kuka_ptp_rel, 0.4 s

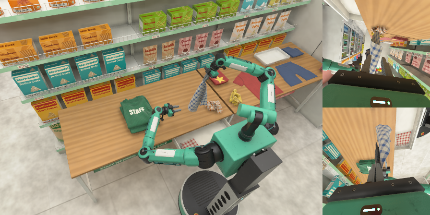R joints 115 34 -91 91 113 -83 -31, 614 -95 1262, 13 31 -94, -99 1 -14, 2. L joints 51 46 -57 93 133 -55 -75, 608 109 1014, -1 -97 -25, 100 -1 0, 30. Torso joints 669. Base. Camera -292 762 2359, 56 -30 -77, -43 -90 4

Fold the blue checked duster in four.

R: GRIP(0.2)
